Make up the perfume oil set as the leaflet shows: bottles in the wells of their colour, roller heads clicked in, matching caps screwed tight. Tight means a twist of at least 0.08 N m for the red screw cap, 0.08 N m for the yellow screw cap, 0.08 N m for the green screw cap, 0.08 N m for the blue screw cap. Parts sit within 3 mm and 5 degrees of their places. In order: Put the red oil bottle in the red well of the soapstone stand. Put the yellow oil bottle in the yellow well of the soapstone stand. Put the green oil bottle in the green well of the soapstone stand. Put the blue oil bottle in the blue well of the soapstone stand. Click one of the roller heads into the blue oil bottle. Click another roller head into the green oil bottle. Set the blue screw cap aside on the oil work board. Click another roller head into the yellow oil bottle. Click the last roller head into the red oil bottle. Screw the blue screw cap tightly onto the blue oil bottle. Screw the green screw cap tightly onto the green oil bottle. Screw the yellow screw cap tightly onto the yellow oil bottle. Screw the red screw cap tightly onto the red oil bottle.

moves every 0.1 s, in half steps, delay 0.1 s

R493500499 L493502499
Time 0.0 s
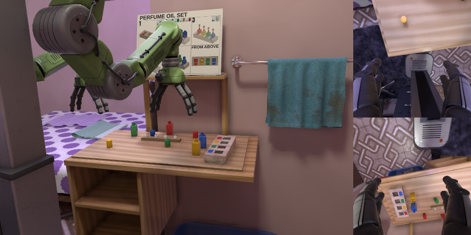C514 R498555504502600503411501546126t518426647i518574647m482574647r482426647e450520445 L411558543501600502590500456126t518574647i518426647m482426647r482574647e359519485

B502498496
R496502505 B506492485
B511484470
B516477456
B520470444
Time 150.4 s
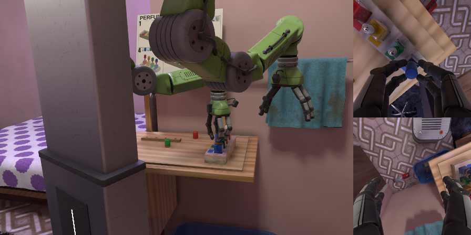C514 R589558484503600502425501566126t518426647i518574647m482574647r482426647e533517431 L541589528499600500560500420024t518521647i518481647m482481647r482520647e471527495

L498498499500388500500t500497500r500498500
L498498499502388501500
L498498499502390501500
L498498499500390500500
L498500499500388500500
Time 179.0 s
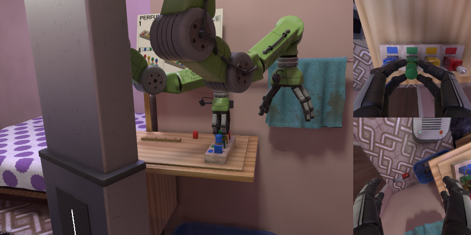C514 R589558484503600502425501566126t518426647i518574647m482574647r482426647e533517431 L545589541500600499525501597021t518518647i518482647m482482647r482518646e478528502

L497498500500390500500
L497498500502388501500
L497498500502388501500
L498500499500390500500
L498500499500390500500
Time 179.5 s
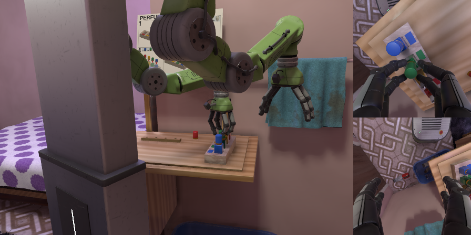C514 R589558484503600502425501566126t518426647i518574647m482574647r482426647e533517431 L545589541500600500425500567021t518518647i518482647m482482647r482518646e479529502

L498498499500398500500t500496500i500503500m500503500r500498500
L497498497500434500500t500494500i500505500m500505500r500495500
L497502497t500494500i500505500m500505500
Lt500494500i500505500m500505500r500495500
L498498499501504498500t500494500i500505500m500505500r500495500
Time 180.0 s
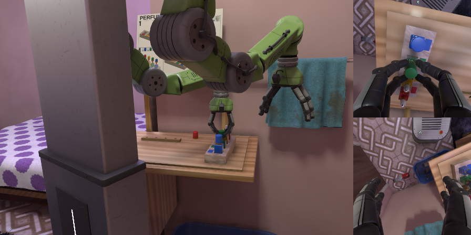C514 R589558484503600502425501566126t518426647i518574647m482574647r482426647e533517431 L545589541500600500401500514010t518512647i518486647m482486647r482514647e479530502

L498498499t500494500i500505500m500505500r500495500
L498500499500510500500t500495500i500506500m500506500r500495500
L498500499500546500500t500499499i500506499m500501499r500495500
L498500499500586500500t500497499i500502499m500503499r500499500
L497500500500606500500t500489495i500514494m500514494r500488494
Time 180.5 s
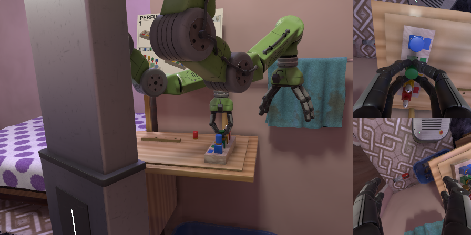C514 R589558484503600502425501566126t518426647i518574647m482574647r482426647e533517431 L545589541500600500407500536000t518507647i518492647m482491647r482508647e478530502

L497500500500610500500t500481490i500524486m500525487r500477486
L497500500500610500500t500477487i500532480m500531481r500470481
L498498499500610500500
L498498499500612500500m500528482
L497498500500612500500
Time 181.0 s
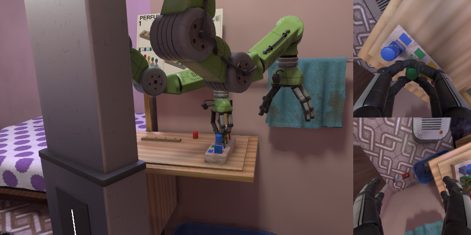C514 R589558484503600502425501566126t518426647i518574647m482574647r482426647e533517431 L545589541500600499478501598000t520501645i518495646m482498645r482504645e478529502

L497500500500612500500
L498500499500610500500
L498498499500610500500
L497500500500610500500
L497500500498612499500
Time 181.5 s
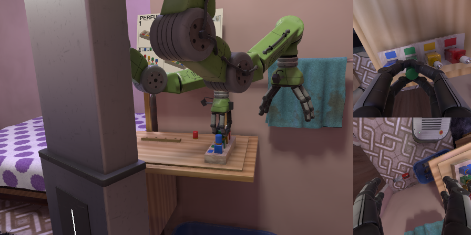C514 R589558484503600502425501566126t518426647i518574647m482574647r482426647e533517431 L545589541499600499570501571000t520501645i518494646m482498644r482505645e479527502

L496500499498612499500i500531480
L496500499500612500500r500471482
L497502500501610498500
L498502499500610500500
L497504500500612500500t498484490i500530482m500522486r500473483
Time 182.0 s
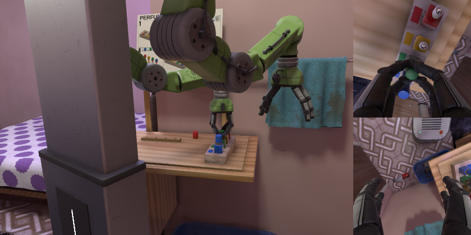C514 R589558484503600502425501566126t518426647i518574647m482574647r482426647e533517431 L545590541499600500599501490000t520500645i518493647m482499644r482506646e478526502

L497504500500612500500t498482489i500533479m500525484r500469480
L497502500498610499500t498484490i500531481m500522486r500472482
L497502500498610499500t498483489i500533479m500524484r500470480
L498502499500612500500t498489494i500525486m500516491r500476487
L498502499501612498500t498490494i500525486r500477487
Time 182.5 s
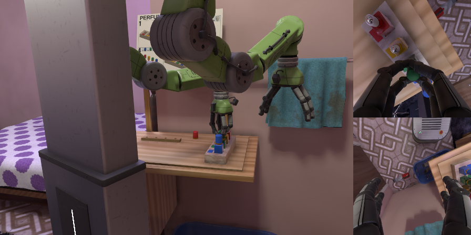C514 R589558484503600502425501566126t518426647i518574647m482574647r482426647e533517431 L545591542499600500537500407000t520498644i518492648m482500643r482508647e479524502

L498502499501604498500t499489494i500527485m500517491r500474486
L498502499500566500500t499488493i500529483m500518489r500472484
L497502497500528500500t498487492i500531481m500520488r500470482
Lt498486491i500533480m500520487r500470482
Lt498484490i500535477m500523485r500468479
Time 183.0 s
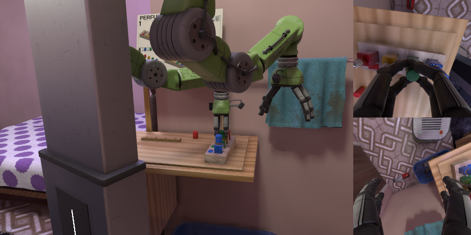C514 R589558484503600502425501566126t518426647i518574647m482574647r482426647e533517431 L545591541500600501478501402000t520499644i518490648m482501643r482508647e479523502

hold
L496496499i500535478
L497492497m500522486r500467479
Lt499492495i500525485m500513492r500476486
Lt499508500i500506494m500495500r500495495
